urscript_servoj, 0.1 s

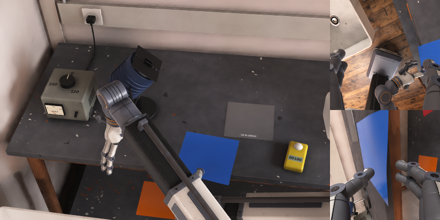R joints -40 71 60 -61 -81 -73, 532 -40 13, 55 -67 -50, -32 39 -86, 35, tips 0 -27 145, 12 26 147, -12 26 147. L joints 2 111 181 0 -110 104, 614 189 259, 0 0 -100, 28 -96 0, 126, tips 0 75 145, 12 -74 147, -12 -74 147. Torso joints 664. Camera -282 581 1453, 59 -36 -73, -57 -82 -6
servoj([-0.7010, 1.2380, 0.060, -1.0652, -1.4168, -1.2773]) # right
rq_move(183) # right
set_thumb([0.000, -0.027, 0.145]) # right
set_index([0.012, 0.026, 0.147]) # right
set_middle([-0.012, 0.026, 0.147]) # right
servoj([0.0345, 1.9286, 0.181, 0.0020, -1.9257, 1.8200]) # left
rq_move(0) # left
set_thumb([0.000, 0.075, 0.145]) # left
set_index([0.012, -0.074, 0.147]) # left
set_middle([-0.012, -0.074, 0.147]) # left
set_torso([0.664])

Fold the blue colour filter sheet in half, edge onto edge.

servoj([-0.6725, 1.2296, 0.064, -1.0713, -1.3952, -1.2794]) # right
